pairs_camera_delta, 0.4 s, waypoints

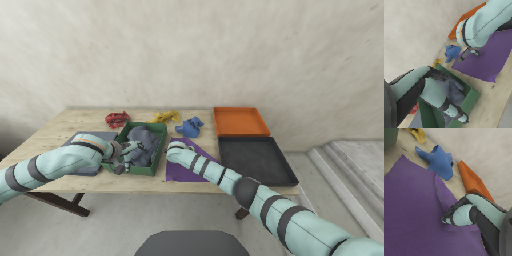R -15 163 704, 0 71 70, 59 -57 58, 0, tips 12 40 104, 18 39 104, 4 41 106. L -222 122 511, 0 71 70, -34 66 -67, 81, tips 12 11 103, 18 -89 104, 3 -89 105. Base. Head 0 40. Camera 1428, 0 -71 -70

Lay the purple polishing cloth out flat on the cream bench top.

R: position x=+4 y=-16 z=-9 rotation rx=+0.0 ry=+0.0 rz=-0.1 thumb thumb_x=+2 thumb_y=+13 thumb_z=-5 index index_x=-1 index_y=-7 index_z=-3 middle middle_x=+0 middle_y=-7 middle_z=-3 | L: position x=+0 y=+0 z=+0 thumb thumb_x=+0 thumb_y=+0 thumb_z=+0 index index_x=+0 index_y=+0 index_z=+0 middle middle_x=+0 middle_y=+1 middle_z=+0 | base forward=+0 left=+0 turn_left=+0.0
